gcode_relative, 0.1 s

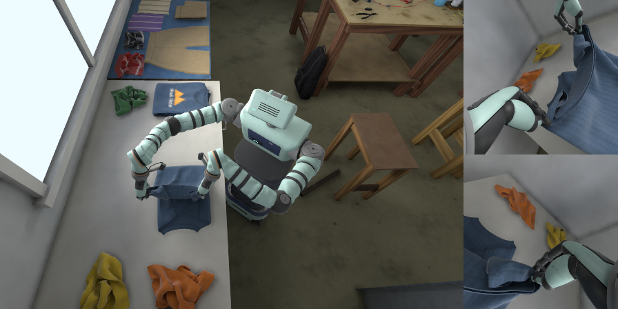R 684 -257 989, -14 -11 -98, 90 40 -17, 0, tips 12 32 104, 18 44 105, 4 41 104. L 529 -73 986, -13 -11 -99, -97 -17 15, 0, tips 7 -41 102, 16 -28 99, 2 -46 105. Base. Camera 820 209 1932, -46 -26 -85, -58 81 6

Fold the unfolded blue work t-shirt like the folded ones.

T1 G91 G1 X2.9 Y2.5 Z-5.0 A-0.3 B0.3 C0.0 S0.0
T2 G91 G1 X2.7 Y2.9 Z-4.3 A-0.3 B0.5 C0.0 S0.0
